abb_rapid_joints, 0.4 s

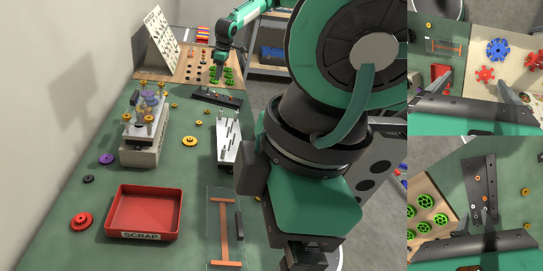R joints 70 75 -95 123 72 -73 67, 424 -368 105, 0 0 -100, 28 96 0, 30. L joints 7 98 -3 113 99 -90 23, 434 521 321, 0 0 -100, 0 100 0, 110. Torso joints 709. Base. Camera 519 657 552, -5 -79 -62, -99 -2 10
T_ROB_R: MoveAbsJ [70.4,75.0,-94.7,123.2,72.1,-72.9,67.3], vmax, fine, tool0;
T_ROB_R: g_MoveTo 29.7;
T_ROB_L: MoveAbsJ [6.5,98.3,-3.2,113.5,99.0,-89.7,22.8], vmax, fine, tool0;
T_ROB_L: g_MoveTo 110.0;
Set_torso [709.4];
Set_base [0.0,0.0,0.0];

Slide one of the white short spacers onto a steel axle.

T_ROB_R: MoveAbsJ [67.5,72.8,-98.8,118.0,68.4,-67.0,66.9], vmax, fine, tool0;
T_ROB_R: g_MoveTo 25.7;
T_ROB_L: MoveAbsJ [6.7,98.3,-3.6,113.6,98.9,-89.6,22.8], vmax, fine, tool0;
Set_torso [710.8];
